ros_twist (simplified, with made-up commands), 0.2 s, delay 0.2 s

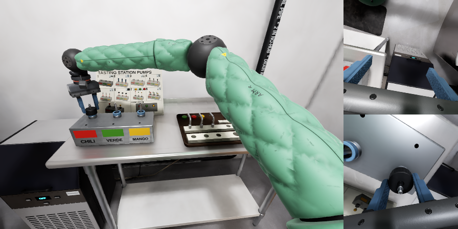R 756 314 1076, 0 0 -100, -64 77 0, 46. L 485 515 1201, 0 0 -100, 0 100 0, 110. Base. Head -6 27. Camera 151 -2 1343, 88 -10 -46, -10 -99 1

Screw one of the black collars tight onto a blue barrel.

right_twist: {linear: {x: -0.001, y: 0.002, z: -0.019}, angular: {x: 0.00, y: 0.00, z: 0.00}}
right_gripper: {position: 0.036}
left_twist: {linear: {x: 0.000, y: 0.000, z: 0.000}, angular: {x: 0.00, y: 0.00, z: 0.00}}
left_gripper: {position: 0.110}
cmd_vel: {linear: {x: 0.000, y: 0.000}, angular: {z: 0.00}}
head: {pan: 0.00, tilt: 0.00}
